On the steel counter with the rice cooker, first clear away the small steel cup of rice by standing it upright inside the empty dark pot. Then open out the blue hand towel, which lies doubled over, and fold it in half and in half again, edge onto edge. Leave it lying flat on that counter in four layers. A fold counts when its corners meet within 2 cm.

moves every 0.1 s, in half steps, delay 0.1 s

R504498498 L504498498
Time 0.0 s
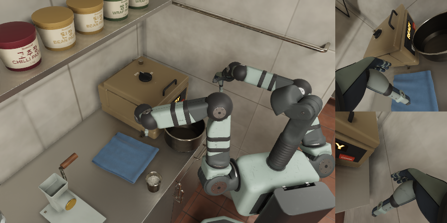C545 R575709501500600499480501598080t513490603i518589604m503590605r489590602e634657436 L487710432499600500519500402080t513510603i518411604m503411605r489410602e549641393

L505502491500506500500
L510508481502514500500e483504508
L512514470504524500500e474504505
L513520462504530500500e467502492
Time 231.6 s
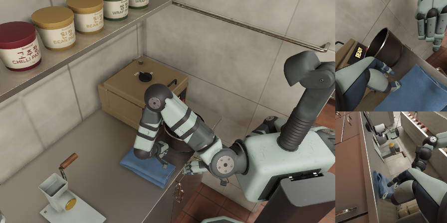C545 R535756405446582518417450476010t512524604i513556606m505536563r492534555e636723451 L507749421503600506449506414011t512477605i512444605m506464563r492466556e502640400

hold
Rt500496500i500503500 L509506479511496495500
Rt500493500i500507500 L517514458521494489500
Rt500490500i500510500 L521518443527492487500
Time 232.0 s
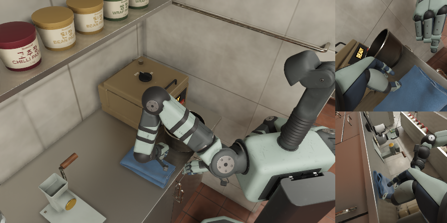C545 R535756405446582518417450476012t512522604i513557606m505536563r492534555e636723451 L509750418506599511451512414011t512477605i512444605m506464563r492466556e500641398

Rt500489500i500511500 L523520441526492485500
Rt500488500i500511500 L520520453523494487500
Rt500488500i500511500 L514520468515496492500
Rt500488500i500511500 L508522483508498497500
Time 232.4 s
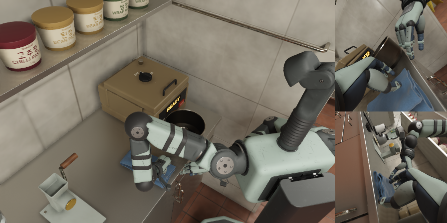C545 R535756405446582518416451476032t512509604i513570606m505536563r492534555e636723451 L512754408514595529457532416011t512477605i512444605m506464563r492466556e487655383

Rt500488500i500511500 L505524489
Rt500488500i500511499 L501520492
Rt500490499i500509498 L499514490
L499508490
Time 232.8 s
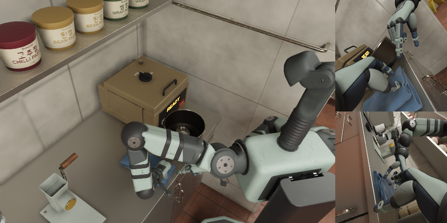C545 R535756405446582518417450476054t512494604i513585605m505536563r492534555e636723451 L513759406515594531458534416011t512477605i512444605m506464563r492466556e484661378

L499504492
L499502492
L499502492
L499502494
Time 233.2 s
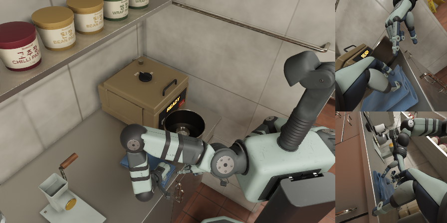C545 R535756405446582518417450476059t512490603i513588604m505536563r492534555e636723451 L512760404515594530458534416011t512477605i512444605m506464563r492466556e484663377

hold
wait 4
R504498500
hold
hold
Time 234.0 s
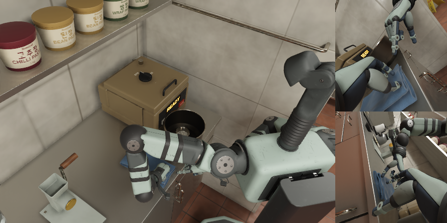C545 R535756405446582518417450476060t512490603i513588604m505536563r492534555e636723451 L512760404515594530458534416011t512477605i512444605m506464563r492466556e484663377

hold
L501500496
L499500494
L499502494
L499502494
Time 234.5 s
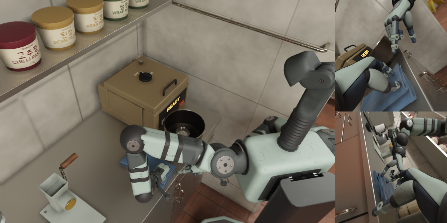C545 R535756405446582518417450476060t512490603i513588604m505536563r492534555e636723451 L511761404515594530458534416011t512477605i512444605m506464563r492466556e484664377

L501500494
L501498494
L499498494
hold
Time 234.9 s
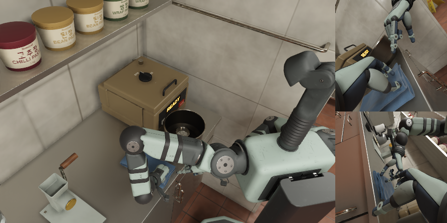C545 R535756405446582518417450476060t512490603i513588604m505536563r492534555e636723451 L511761402515594530458534416011t512477605i512444605m506464563r492466556e483664376

hold
L502500498
hold
L502498498
L502494498
L502480498
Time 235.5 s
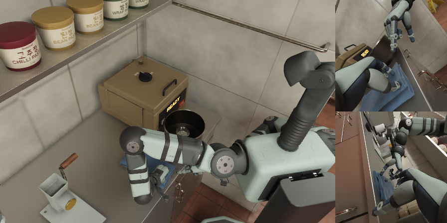C545 R535756405446582518417450476060t512490603i513588604m505536563r492534555e636723451 L510761402515594530458534416011t512477605i512444605m506464563r492466556e483664376

L502466500
L502458500e513462506
L501456496t500502500i500498501e514456500
L496450486498500500500t500505500i500495501e519454506
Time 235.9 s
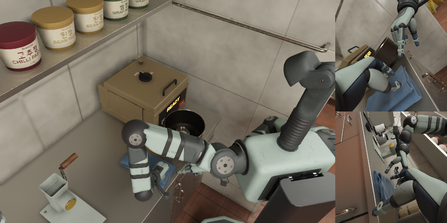C545 R535756405446582518417450476060t512490603i513588604m505536563r492534555e636723451 L510754402515594530458534416011t512477605i512444605m506464563r492466556e485659378

L491442479498502500500t500509500i500492500e522450513
L485436474496504502500t500511500i500490500e531440502
L482430468496504502500t500512500i500489500e535434494
L482426466496502502500t500512500i500488500e540434485
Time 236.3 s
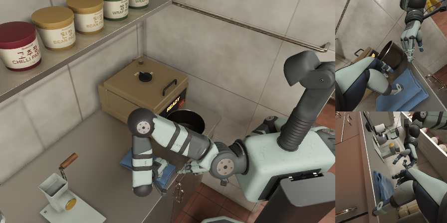C545 R535756405446582518417450476060t512490603i513588604m505536563r492534555e636723451 L507739397514595528456531416028t512489605i512433606m505464563r492466556e493644379

L481428464496502502500t500512500i500489500e542438483
L482440470496502502500t500511500i500489500
L487452475496502500500t500511499i500489499
L494472487t501511498i501490498
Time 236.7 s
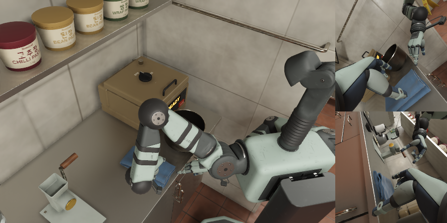C545 R535756405446582518417450476060t512490603i513588604m505536563r492534555e636723451 L503727391512596525454528416047t512501605i512420606m505464563r492466556e499634377

hold
Li500496499
L502500498
Lt500501500
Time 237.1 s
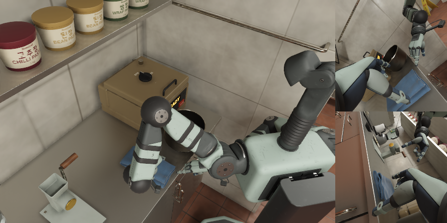C545 R535756405446582518417450476060t512490603i513588604m505536563r492534555e636723451 L502725390513596524454527415060t513510603i513411604m505464563r492466556e501632377

hold
hold
R513474510498500496500e510488513
R525448519497498490500e518468528
R531432524497498488500e516452534
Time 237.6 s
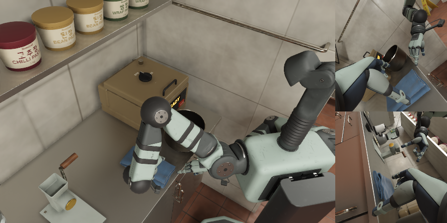C545 R536754406447583517416451476060t512490603i513588604m505536563r492534555e637722452 L502725390513596524454527416061t513511603i513411604m505464563r492466556e501632376

R531426526494496487500
R532426528494496487500
R532428528496496486500
R529440525497498488500
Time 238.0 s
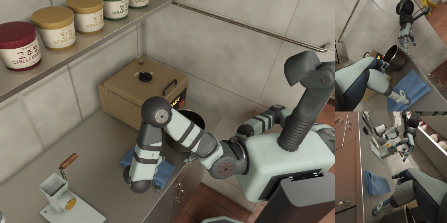C545 R543740411454588513412458476060t512490603i513588604m505536563r492534555e640709460 L502725390513596524454527416061t513511603i513411604m505464563r492466556e501632376

R524454517497500488500
R515474508e497468506
hold
hold
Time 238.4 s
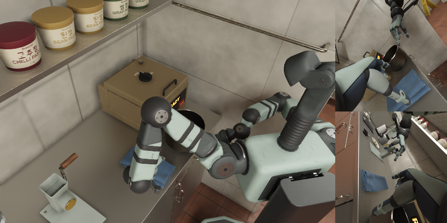C545 R548730415461592511410465476060t512490603i513588604m505536563r492534555e640696463 L502725390513596524454527416061t513511603i513411604m505464563r492466556e501632376

hold
hold
hold
R504498498
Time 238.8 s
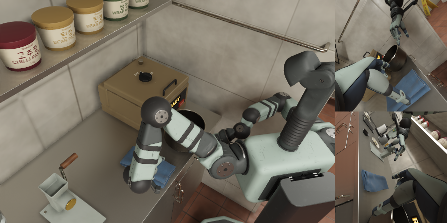C545 R548730415461592511410465476060t512490603i513588604m505536563r492534555e640696463 L502725390513596524454527416061t513511603i513411604m505464563r492466556e501632376

hold
hold
hold
hold
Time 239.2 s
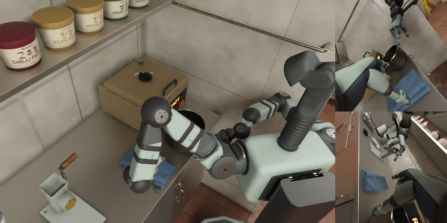C545 R548730415461592511410465476060t512490603i513588604m505536563r492534555e640696463 L502725390513596524454527416061t513511603i513411604m505464563r492466556e501632376

done
